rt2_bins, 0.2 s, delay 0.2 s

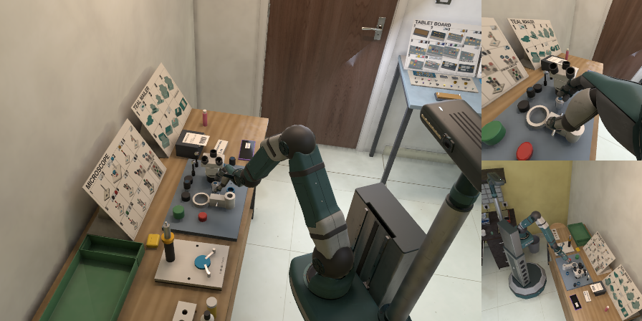R 229 -563 152, 52 -23 -82, -40 -92 1, 48, tips 15 16 124, 23 78 125, 6 79 125. Base. Camera 571 571 1321, -27 -70 -66, -94 33 4

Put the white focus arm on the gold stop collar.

0 128 128 114 128 128 127 128 128 128 128 128 128 128 128 128 128 128 128 128
